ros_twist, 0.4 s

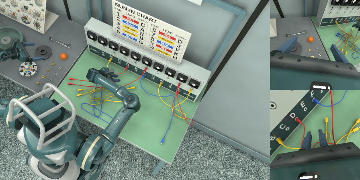R 541 -66 95, 55 -44 -71, -63 -78 -1, 24. L 415 413 211, 75 -39 -53, -46 -89 0, 110. Base. Camera -130 -476 1593, 39 16 -90, 47 -88 4

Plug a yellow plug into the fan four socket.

right_twist: {linear: {x: -0.035, y: -0.091, z: -0.061}, angular: {x: 0.01, y: -0.01, z: -0.41}}
right_gripper: {position: 0.024}
left_twist: {linear: {x: 0.000, y: 0.000, z: 0.000}, angular: {x: 0.00, y: 0.00, z: 0.00}}
left_gripper: {position: 0.110}
cmd_vel: {linear: {x: 0.000, y: 0.000}, angular: {z: 0.000}}
